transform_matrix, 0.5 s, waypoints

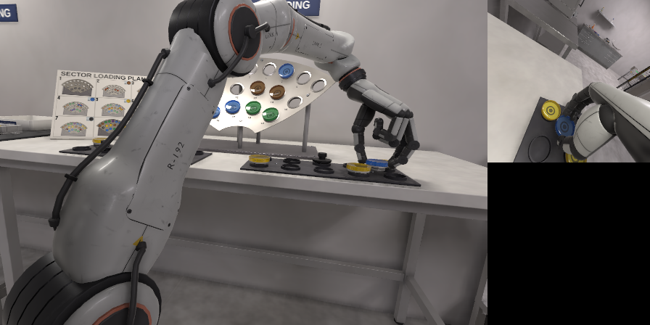R 576 -400 894, 0 0 -100, -25 -97 0, 45, tips 20 32 177, 34 98 179, 9 99 178, -14 58 84, -30 58 76. Base. Camera -144 -202 1007, 96 20 -21, 21 -98 5
matrix: 0.967 -0.255 -0.002 0.576 -0.255 -0.967 -0.003 -0.400 -0.001 0.004 -1.000 0.894; gripper: 0.045; thumb: 0.020 0.032 0.177; index: 0.034 0.098 0.179; middle: 0.009 0.099 0.178; ring: -0.014 0.058 0.084; little: -0.030 0.058 0.076
base: 0.000 0.000 0.000

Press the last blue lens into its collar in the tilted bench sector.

matrix: 0.980 -0.118 0.162 0.607 -0.102 -0.989 -0.105 -0.349 0.172 0.087 -0.981 0.981; gripper: 0.030; thumb: 0.025 0.071 0.165; index: 0.031 0.075 0.173; middle: 0.009 0.081 0.172; ring: -0.014 0.059 0.080; little: -0.030 0.059 0.073
